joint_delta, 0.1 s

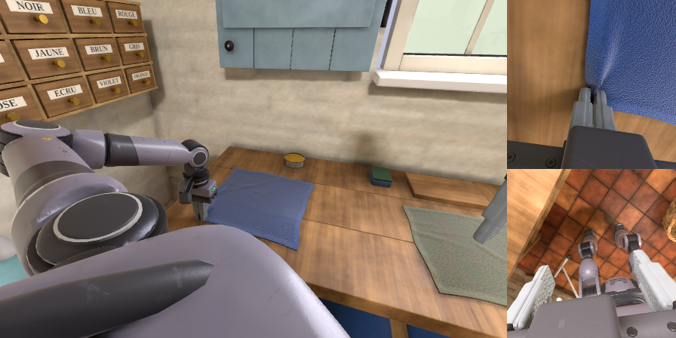R joints 122 -6 -93 66 -58 97 -107, 397 69 312, 0 0 -100, 0 -100 0, 94. L joints 85 115 -106 102 87 -70 33, 194 613 15, -1 1 -100, 73 -69 -1, 5. Torso joints 402. Camera 99 79 490, 39 76 -52, 89 -45 0

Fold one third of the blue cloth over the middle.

R500501500501500500500500 L489501543526486455524495
